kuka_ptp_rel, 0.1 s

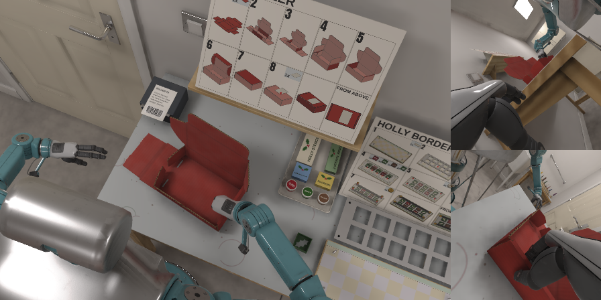R joints 46 63 -67 124 70 -45 -36, 372 -175 911, 24 -2 -97, 8 100 0, 5, tips 16 34 124, 21 53 126, 5 54 125. L joints 3 39 -5 58 131 -80 -119, 360 318 802, 29 -64 -71, -29 65 -71, 96, tips 15 13 123, 21 -106 124, 4 -106 125. Torso joints 360. Base. Camera 23 -333 2281, 35 17 -92, 44 -90 0

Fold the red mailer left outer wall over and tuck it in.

R: PTP_REL {A1 1.34, A2 -1.58, A3 -1.56, A4 0.22, A5 -1.67, A6 -0.57, A7 2.04}
R: GRIP(0.0)
